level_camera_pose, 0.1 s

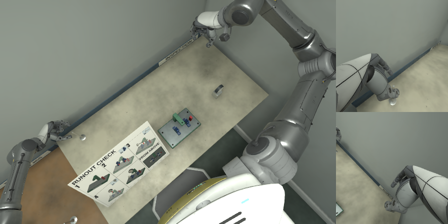R 118 646 521, 0 100 1, -80 0 60, 29, tips 13 19 133, 16 82 135, 7 47 80, -11 43 71. L -523 959 236, 55 82 16, 28 0 -96, 28, tips 14 -20 134, 16 -81 135, 7 -47 80, -11 -44 71. Base. Camera 1118, -2 94 33, 100 2 0
R529661380500600501420500560029t500500500i500500500m500500500r500500500 L369740309555582516528500404028t500500500i500500500m500500500r500500500 B500500500

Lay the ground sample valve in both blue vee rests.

R529661380500600500420500560029t501500500 L369741309555582516528500404025t501497500i500503500
